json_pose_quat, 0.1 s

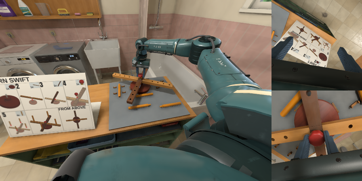R 567 -342 124, 0 0 -100, 71 70 0, 34. L 354 220 491, 0 0 -100, 0 100 0, 110. Base. Head -29 43. Camera 101 -40 495, 63 -36 -69, -49 -87 0
{"right": {"position": [0.567, -0.342, 0.124], "rotation": [0.000, -0.385, -0.923, -0.001], "gripper": 0.034}, "left": {"position": [0.354, 0.220, 0.491], "rotation": [0.000, -0.001, 1.000, 0.000], "gripper": 0.110}, "base": [0.000, 0.000, 0.000], "head": [-0.511, 0.757]}

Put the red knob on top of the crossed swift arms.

{"right": {"position": [0.567, -0.343, 0.119], "rotation": [0.001, -0.385, -0.923, -0.001], "gripper": 0.022}}
